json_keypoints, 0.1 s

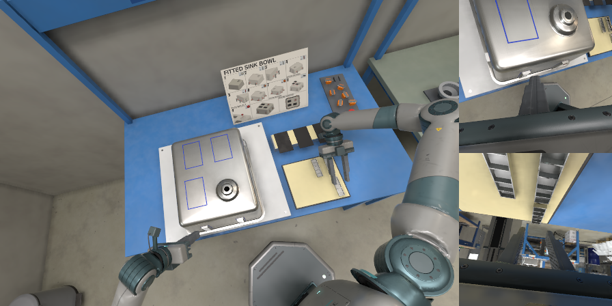R 264 -480 50, -70 41 -58, -50 -87 0, 46. L 491 111 207, 8 -49 -87, -60 -72 35, 0. Base. Camera 311 -39 1018, 37 -17 -91, -67 -73 -13
{"right": {"points": [348.2, -528.9, 119.9, 280.4, -451.6, 49.8, 247.6, -508.4, 49.7]}, "left": {"points": [481.9, 169.3, 311.5, 485.0, 103.6, 210.6, 496.9, 118.1, 203.6]}, "base": [0.0, 0.0, 0.000]}

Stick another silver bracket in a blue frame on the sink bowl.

{"right": {"points": [343.7, -526.5, 109.2, 276.2, -449.3, 38.8, 243.4, -506.1, 38.6]}, "left": {"points": [481.8, 169.3, 311.5, 484.9, 103.6, 210.6, 496.9, 118.1, 203.6]}, "base": [0.1, 0.0, 0.000]}
